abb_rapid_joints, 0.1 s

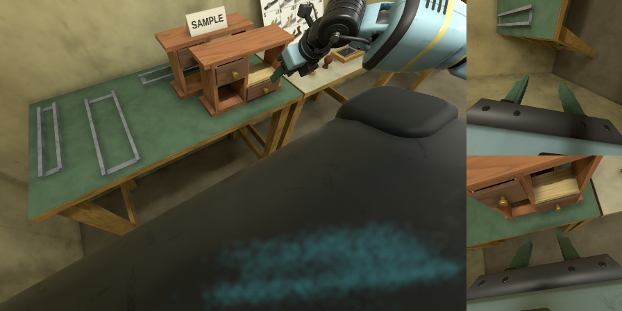R joints 100 85 -80 122 -109 68 42, 466 -423 212, 53 -1 -85, -2 -100 0, 50. L joints 32 104 -47 117 53 -14 139, 435 497 116, 71 -11 -70, -70 1 -71, 60. Torso joints 479. Base. Head -32 57. Camera 121 -37 537, 46 -29 -84, -53 -85 0
T_ROB_R: MoveAbsJ [100.4,85.1,-80.5,122.0,-109.1,68.3,41.6], vmax, fine, tool0;
T_ROB_R: g_MoveTo 50.1;
T_ROB_L: MoveAbsJ [32.0,103.9,-47.2,117.3,52.6,-13.9,138.8], vmax, fine, tool0;
T_ROB_L: g_MoveTo 60.4;
Set_torso [479.4];
Set_base [0.0,0.0,0.0];
Set_head [-31.8,57.1];

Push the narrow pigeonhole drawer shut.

Stop;
